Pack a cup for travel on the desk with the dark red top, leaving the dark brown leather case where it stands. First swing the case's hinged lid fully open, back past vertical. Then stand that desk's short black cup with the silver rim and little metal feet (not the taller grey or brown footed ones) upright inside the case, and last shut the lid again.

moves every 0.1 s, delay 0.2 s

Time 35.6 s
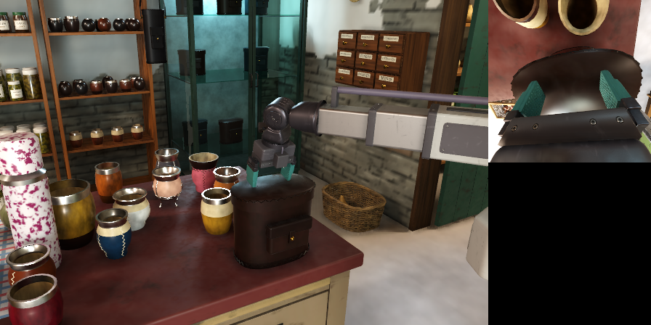C520 R513601497488596524589500545094e541554475

R502486478517500509500
R502485466516500508500
R502487455513500506500
R502490449509500505500
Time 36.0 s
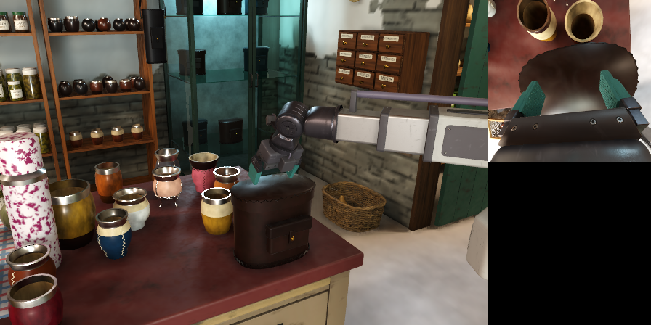C520 R514596491477586545590500545094e547554462

R503494446506500503500
R503496445504499502500
R503497444
R503498446502500501500
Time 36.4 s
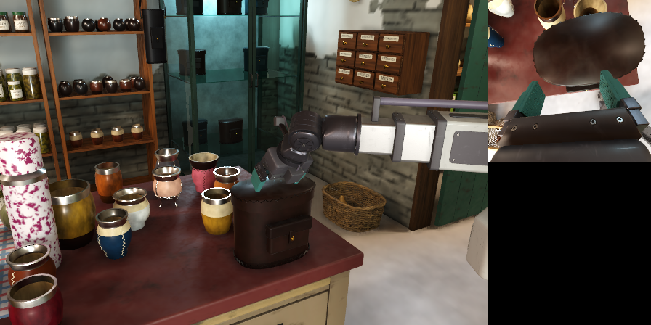C520 R515592470473579556590500544094e553554441

R503499451
R502500460
R501501476
hold
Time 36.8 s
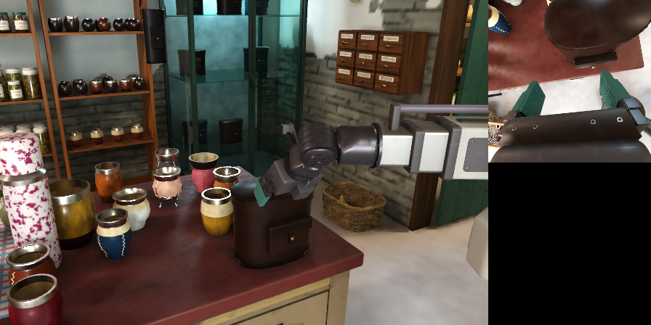C520 R516591450471576558590500545094e555554423

R500501499
hold
hold
hold
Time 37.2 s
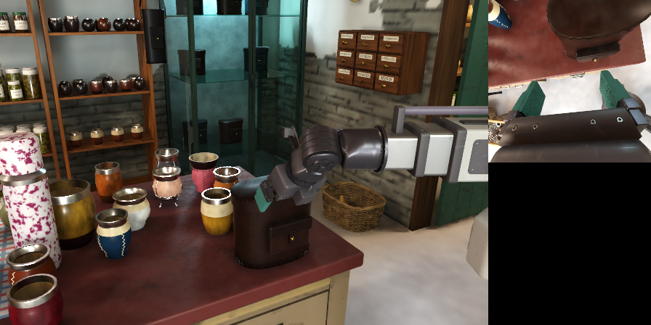C520 R516591446471577557589500545094e555554418

hold
hold
hold
hold
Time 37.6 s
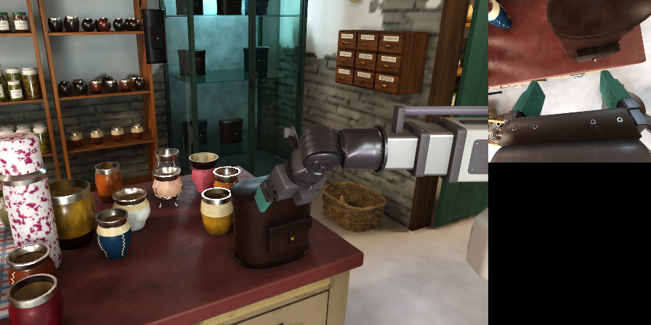C520 R516591446471577557589500545094e555554418

hold
hold
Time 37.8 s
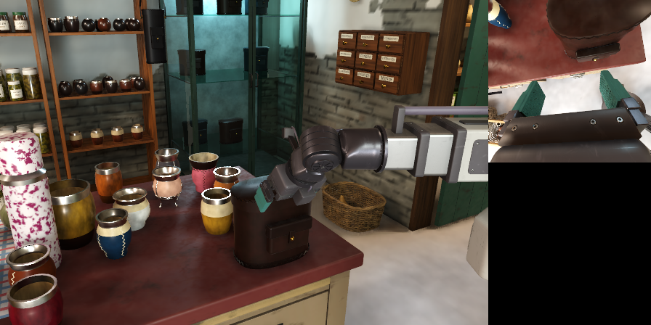C520 R516591446471577557589500545094e555554418

hold
hold
hold
hold
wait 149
done
